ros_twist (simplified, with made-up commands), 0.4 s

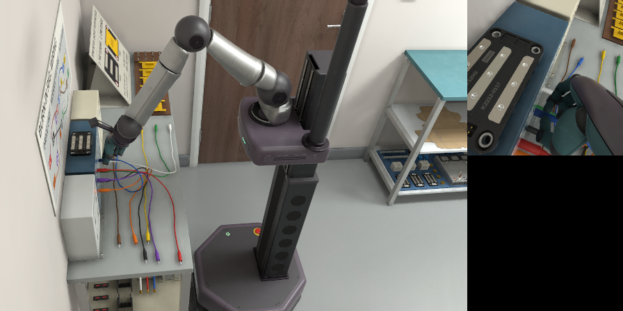R 613 10 129, 38 25 -89, 2 -97 -26, 0, tips 16 36 106, 18 58 108, 7 45 63, -10 43 56, -22 42 51. Base. Camera 495 1208 1295, -20 -70 -68, -98 17 11

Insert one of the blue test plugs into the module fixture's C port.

twist: {linear: {x: -0.002, y: -0.001, z: -0.001}, angular: {x: 0.00, y: 0.00, z: 0.00}}
gripper: {position: 0.000}
thumb: {thumb_x: -0.006, thumb_y: -0.022, thumb_z: 0.018}
index: {index_x: -0.006, index_y: 0.019, index_z: 0.018}
middle: {middle_x: 0.000, middle_y: 0.000, middle_z: 0.000}
ring: {ring_x: 0.000, ring_y: 0.000, ring_z: 0.000}
little: {little_x: 0.000, little_y: 0.000, little_z: 0.000}
cmd_vel: {linear: {x: 0.000, y: 0.000}, angular: {z: 0.000}}
